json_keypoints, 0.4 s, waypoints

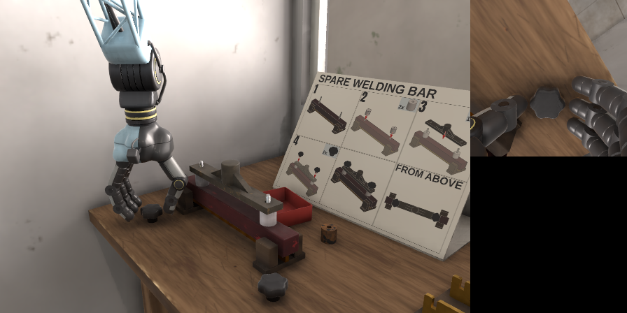R 762 -285 38, 0 0 -100, 15 99 0, 53, tips 0 -39 176, 30 36 178, 0 37 178, -30 37 178. Camera -69 -401 426, 94 -7 -33, -9 -100 -3
{"arm": {"points": [762.0, -284.9, 158.5, 756.5, -320.5, 38.4, 767.3, -248.6, 38.5], "thumb": [0.0, -39.4, 175.6], "index": [30.3, 36.5, 178.0], "middle": [0.0, 36.6, 178.0], "ring": [-30.3, 36.8, 178.3]}}

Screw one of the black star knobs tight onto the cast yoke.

{"arm": {"points": [761.6, -284.6, 153.9, 756.5, -319.3, 33.9, 766.9, -249.4, 34.0], "thumb": [0.0, -39.1, 175.6], "index": [30.3, 34.5, 178.0], "middle": [0.0, 34.6, 178.0], "ring": [-30.3, 34.8, 178.3]}}
